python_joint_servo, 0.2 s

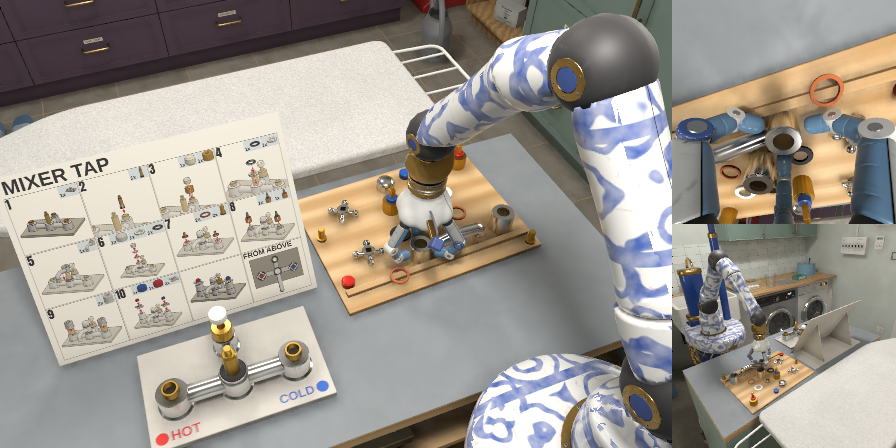R joints -6 33 4 109 -4 37 -32, 495 70 27, 0 0 -100, 71 71 0, 48, tips 0 -32 133, 28 16 133, -28 16 133. Torso joints 532. Base. Camera -121 432 853, 64 -22 -73, -35 -94 -3
arm.servo_j([-0.107, 0.582, 0.068, 1.910, -0.070, 0.651, -0.565])
arm.gripper.move(0.048)
arm.move_thumb(0.000, -0.032, 0.133)
arm.move_index(0.028, 0.016, 0.133)
arm.move_middle(-0.028, 0.016, 0.133)
torso.move(0.532)
base.move(0.000, 0.000, 0.000)

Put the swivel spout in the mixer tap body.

arm.gripper.move(0.039)
arm.move_thumb(0.000, -0.028, 0.133)
arm.move_index(0.024, 0.013, 0.133)
arm.move_middle(-0.024, 0.014, 0.133)
